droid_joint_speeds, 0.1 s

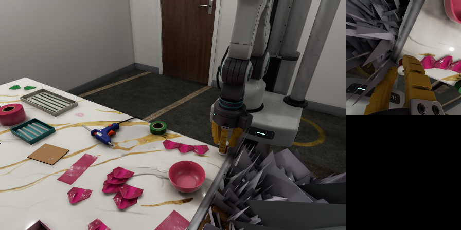R joints -4 22 143 16 -37, 322 19 30, 0 0 -100, 65 -76 0, 22. Torso joints 421. Camera 846 155 466, -72 -44 -53, -52 85 0

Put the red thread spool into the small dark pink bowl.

[0.02, -0.12, -0.02, 0.14, -0.02, 0.91, 0.001]
